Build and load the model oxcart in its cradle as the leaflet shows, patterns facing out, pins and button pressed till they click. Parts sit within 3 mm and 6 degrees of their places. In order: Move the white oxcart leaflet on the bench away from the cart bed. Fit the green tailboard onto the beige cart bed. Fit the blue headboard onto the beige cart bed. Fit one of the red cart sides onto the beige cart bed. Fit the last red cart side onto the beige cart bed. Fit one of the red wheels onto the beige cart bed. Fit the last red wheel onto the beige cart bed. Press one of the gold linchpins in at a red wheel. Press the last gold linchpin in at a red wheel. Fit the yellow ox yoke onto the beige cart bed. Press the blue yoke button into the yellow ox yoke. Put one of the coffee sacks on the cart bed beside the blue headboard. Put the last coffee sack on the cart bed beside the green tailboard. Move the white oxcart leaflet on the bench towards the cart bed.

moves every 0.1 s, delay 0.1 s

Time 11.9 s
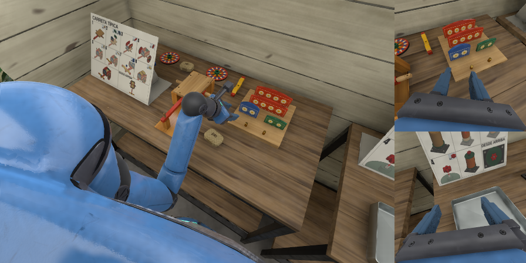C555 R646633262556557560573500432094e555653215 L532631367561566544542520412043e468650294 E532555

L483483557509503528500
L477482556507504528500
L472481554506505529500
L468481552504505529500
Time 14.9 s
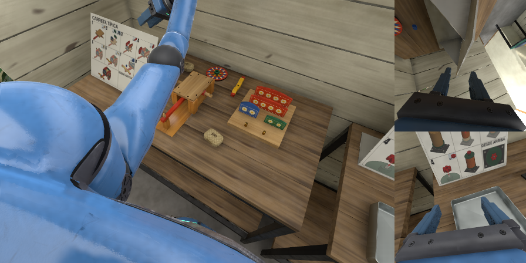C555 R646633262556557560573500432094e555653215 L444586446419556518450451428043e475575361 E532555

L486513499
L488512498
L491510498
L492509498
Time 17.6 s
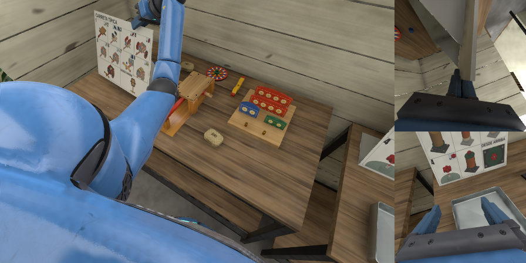C555 R646633262556557560573500432094e555653215 L436585438425556535435451441007e470598355 E532555

L489497477500525501500
L483499478500527500500
L479500482500527500500
L475500487500526500500
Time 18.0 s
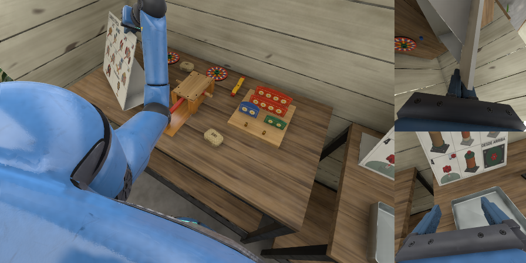C555 R646633262556557560573500432094e555653215 L430584429444556561418451470007e462615347 E532555

L472499491499523500500
L471499494499521500500
L470500498499519499500
L469500500499518499500
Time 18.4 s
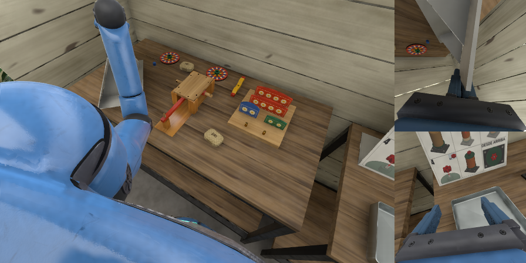C555 R646633262556557560573500432094e555653215 L418584426468556577413450500007e446621342 E532555

L469500502500517500500
L469500503500515500500
L469500505500514499500
L469500506499513500500
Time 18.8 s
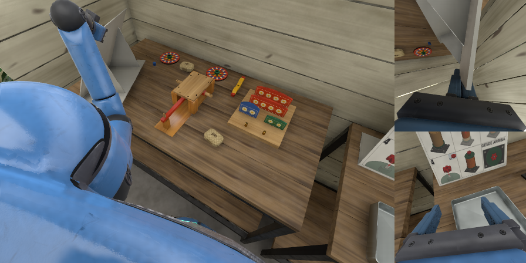C555 R646633262556557560573500432094e555653215 L404584427488556582416451521007e430619339 E532555

L469501507499513500500
L469503507500512500500
L469505508500511500500
L470506509499510500500
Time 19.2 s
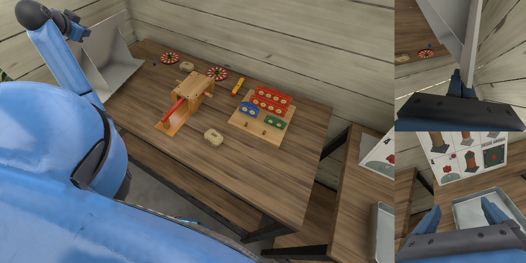C555 R646633262556557560573500432094e555653215 L390586431504556583421450537007e417614337 E532555

L472507509499510500500
L477508507500508500500
L485509504500505500500
L493509502
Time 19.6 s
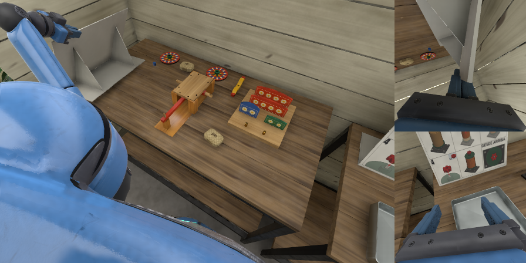C555 R646633262556557560573500432094e555653215 L379589435515555582427451547007e408606337 E532555

L499510500
L500510499
L500510500
L500509500
